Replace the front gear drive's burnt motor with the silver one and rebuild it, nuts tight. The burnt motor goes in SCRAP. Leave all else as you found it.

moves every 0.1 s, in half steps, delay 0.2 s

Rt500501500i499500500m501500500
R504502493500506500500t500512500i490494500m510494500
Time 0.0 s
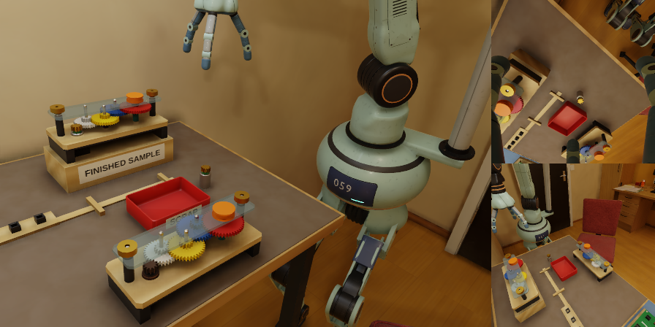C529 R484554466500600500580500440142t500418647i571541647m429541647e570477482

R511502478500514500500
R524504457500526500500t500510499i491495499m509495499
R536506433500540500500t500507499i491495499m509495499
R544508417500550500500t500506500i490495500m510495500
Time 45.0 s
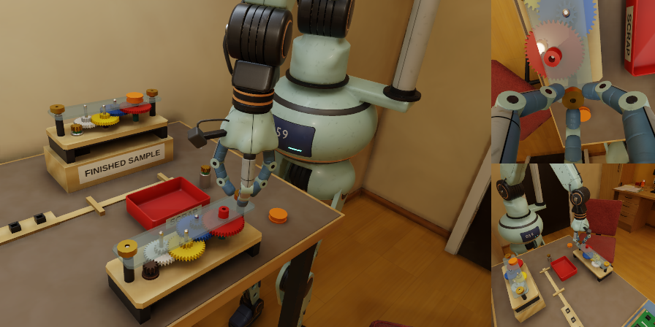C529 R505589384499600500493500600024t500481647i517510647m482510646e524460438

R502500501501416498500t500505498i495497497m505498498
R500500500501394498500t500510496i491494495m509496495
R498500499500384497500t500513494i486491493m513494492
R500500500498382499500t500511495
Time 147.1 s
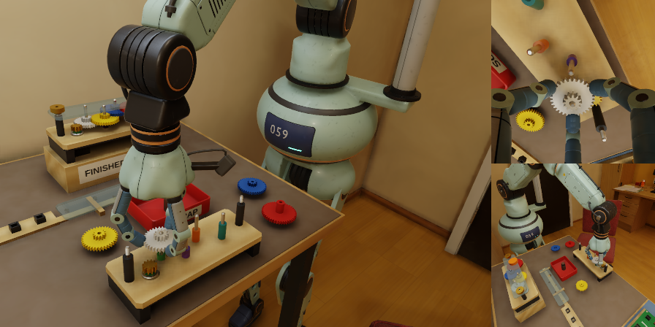C529 R476596358502600501469502405042t500470646i525514646m476513646e509486424

R500520500
hold
R500502500
Ri485490493m513491494
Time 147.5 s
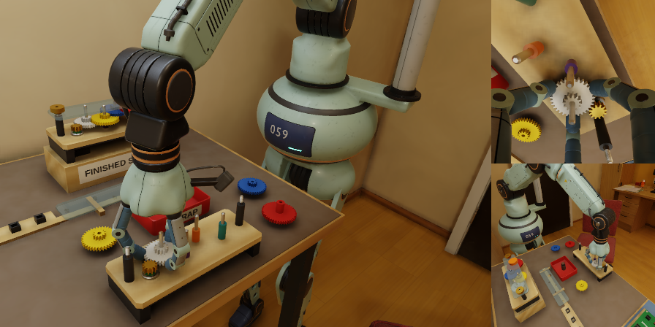C529 R476601358502600501469502405042t500470646i525514646m477513646e508490422

hold
Rt500510497i488492495m510493496
Rt500503499i496497499m504498499
Rt500499500i501501500m500501500
Rt500497500i503502500m498502500
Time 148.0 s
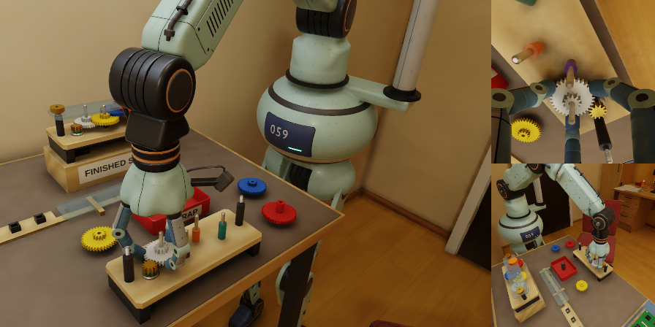C529 R476601358502600501469502405042t500470646i525514646m476513646e508490422

R500500500t500495500i504502500m496503500
R500486500t500491500i508504500m490506500
R500464500t500495500i506504500m492505500
R500442500m495503500
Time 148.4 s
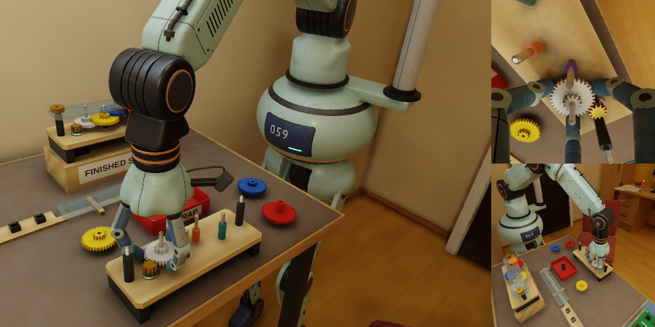C529 R476601359502600501469502405048t500466646i528516646m474515646e508490422

R496428502500504500500
R477436515500526500500
R451452529502552501500
R427480543502574501500
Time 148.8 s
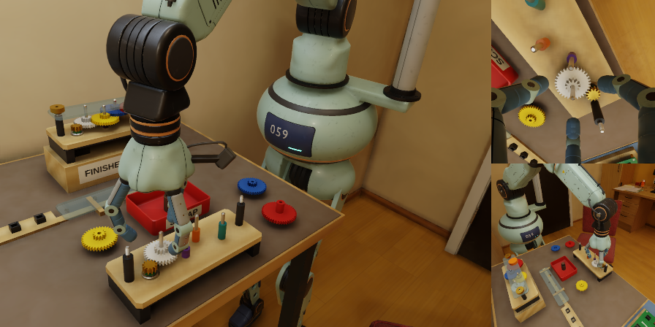C529 R476590359502600501468501405062t500461646i534520646m467519646e509483425

R409500551500590503500
R406524554500596503500
R416542549500588503500
R443568533500560503500
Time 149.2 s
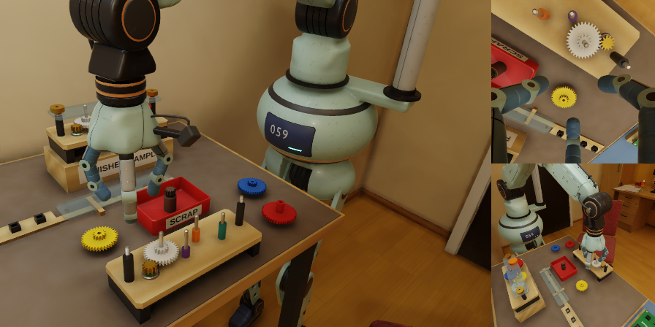C529 R461584367501600501425501434062t500461646i534520646m467519646e503480431

R473584516500528503500
R490574505499510502500
R497550500
R500524500
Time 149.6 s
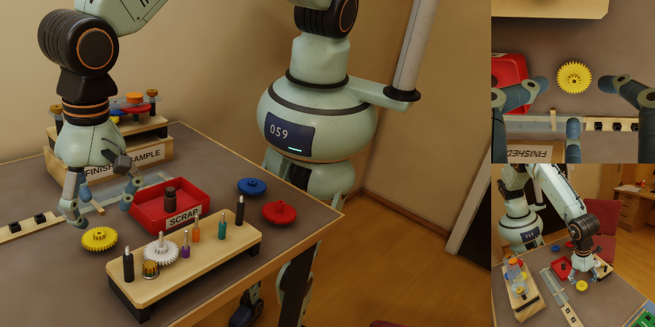C529 R448598375500600501403500475062t500461646i534520646m467519646e495489432

hold
hold
hold
R500512500
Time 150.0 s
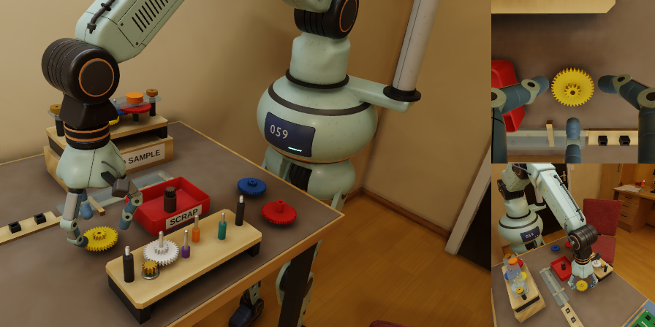C529 R448605375500600500403500476062t500461646i534520646m467519646e494492431

R500526500
R500530500
R500522500
R502514501
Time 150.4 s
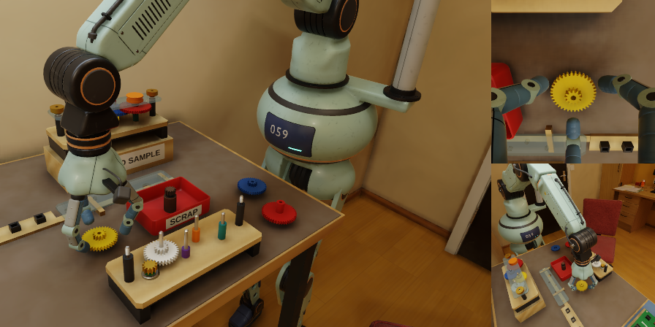C529 R448608375500600500403500476062t500461646i534520646m467519646e493494430

hold
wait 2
Rt500504500i496498500m504498500
hold
Rt500504500m504498500
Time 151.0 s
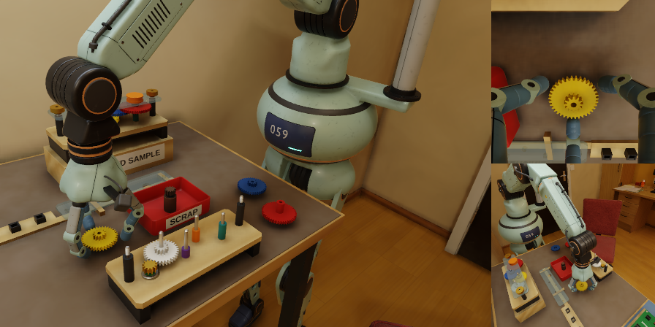C529 R448611375500600500403500476062t500461646i534520646m467519646e493496430

R500500500500498500500t500504500i497498500m504498500
Rt500504500i497498500m504498500
R500498500t500504500i497498500m504498500
R500486500t500502499m503498499
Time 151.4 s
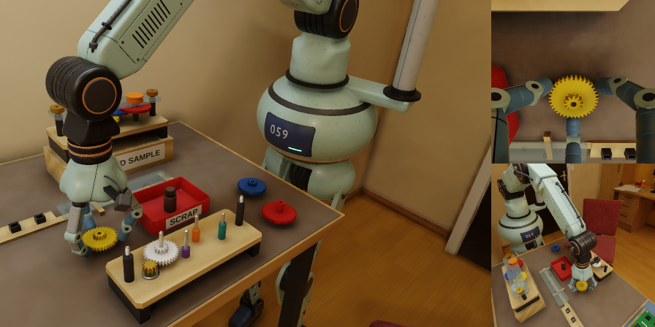C529 R448611375500600500403500475053t500466646i530518646m471517646e493496430

R500472500500502500500t500507498i491495497m509494497
R500458500t500511496i485491494m515491494
R500452500t500513496i483490494m516490494
R500448500i484491494m516491494
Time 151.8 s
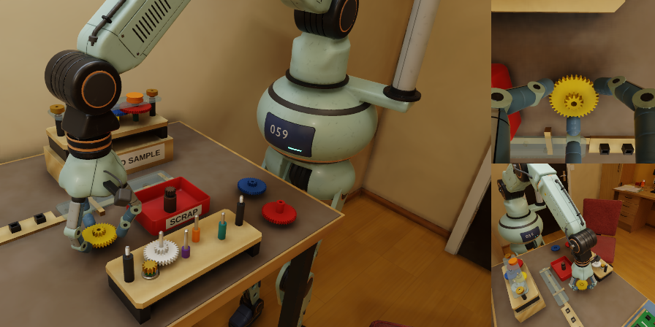C529 R448608375500600500403500476050t500468646i529517646m472516646e493494430

R503448500
R516444493i485491495m516492494
R534440487
R562446477
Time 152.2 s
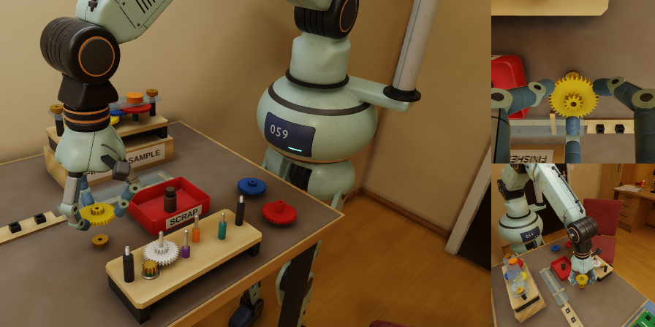C529 R448597375500600500403500476048t500468646i528517646m473515646e495487432

R583458468
R594474464
R596488464
R598498462
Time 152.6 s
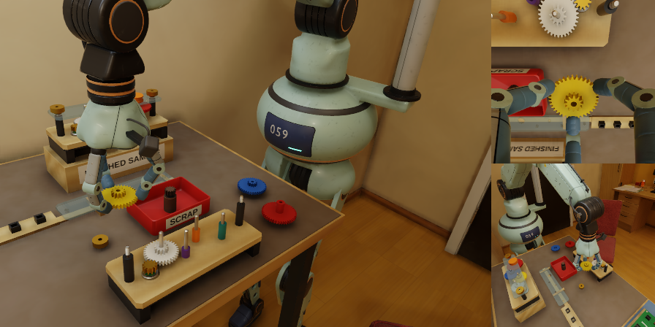C529 R461585370499600500403499476048t500468646i528517646m473516646e503478432

R590502466
R561514478
R530522489
R510518495
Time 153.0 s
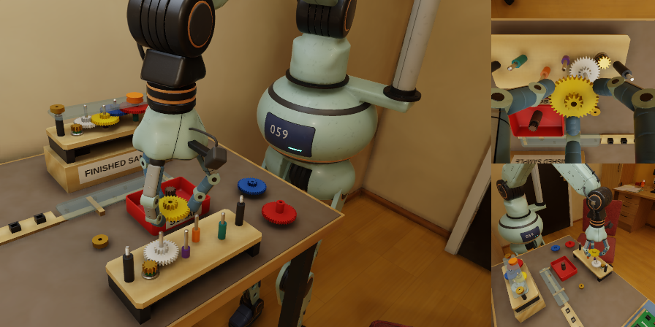C529 R481584362499600500403499476048t500468646i528517646m473516646e514474429

R501506498
hold
hold
R499508502500494500500
